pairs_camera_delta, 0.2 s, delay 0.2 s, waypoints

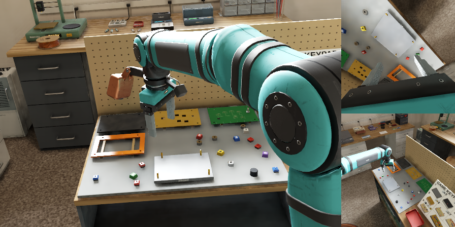R -24 27 994, 8 84 53, -53 49 -69, 85. Base. Camera 1412, -6 -87 -49

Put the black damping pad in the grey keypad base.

position x=-40 y=-1 z=+38 rotation rx=+5.2 ry=-7.5 rz=-6.2 grip=-10 | base forward=+0 left=+0 turn_left=+0.0
